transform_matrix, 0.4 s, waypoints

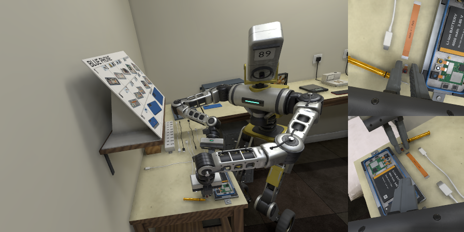R 441 -18 57, 67 41 -62, 52 -85 0, 0. L 555 52 16, -15 -20 -97, -81 59 0, 15. Base. Camera 899 425 612, -51 -75 -41, -77 62 -17
right matrix: 0.527 0.519 0.673 0.441 0.324 -0.855 0.406 -0.018 0.786 0.004 -0.619 0.057; gripper: 0.000
left matrix: -0.573 -0.806 -0.152 0.555 -0.779 0.592 -0.205 0.052 0.255 0.001 -0.967 0.016; gripper: 0.015
base: 0.000 0.000 0.000

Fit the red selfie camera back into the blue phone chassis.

right matrix: 0.527 0.519 0.673 0.441 0.324 -0.855 0.406 -0.018 0.785 0.004 -0.619 0.056
left matrix: -0.577 -0.802 -0.153 0.555 -0.776 0.597 -0.204 0.051 0.255 0.001 -0.967 0.016; gripper: 0.010
